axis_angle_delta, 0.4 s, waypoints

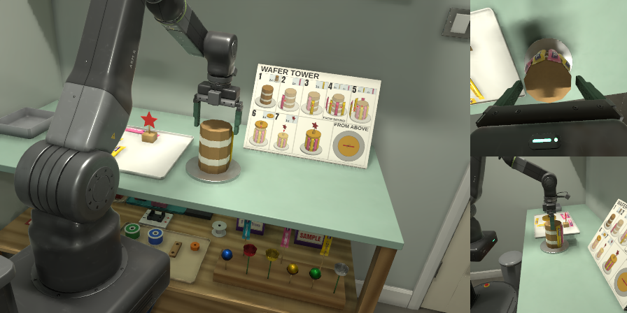R 583 -8 147, 0 0 -100, 12 -99 0, 110. Base. Camera -304 -429 561, 82 33 -46, 41 -91 9

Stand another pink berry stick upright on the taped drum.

position: -0.1 4.5 3.5; rotation: -0.24 0.11 0.96 9.5; gripper: 7.0
base: 0.0 0.0 0.0
